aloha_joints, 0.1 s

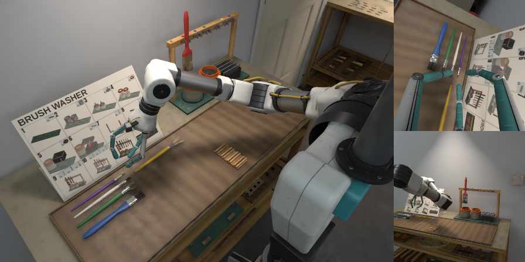R joints 55 18 -53 94 -120 85 -110, 545 126 111, 17 44 -88, 97 -24 7, 39, tips 0 -26 200, 22 13 200, -23 13 199. Torso joints 380. Base. Camera -30 386 851, 49 -50 -72, -70 -71 2
[0.967, 0.320, -0.917, 1.633, -2.089, 1.475, -1.918, 0.22, 0.000, -0.026, 0.200, 0.022, 0.013, 0.200, -0.023, 0.013, 0.199, 0.380, 0.000, 0.000, 0.000]

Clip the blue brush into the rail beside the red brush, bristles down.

[1.062, 0.114, -1.029, 1.453, -2.123, 1.605, -1.916, 0.23, 0.000, -0.026, 0.199, 0.023, 0.013, 0.199, -0.023, 0.013, 0.199, 0.380, 0.000, 0.000, 0.000]
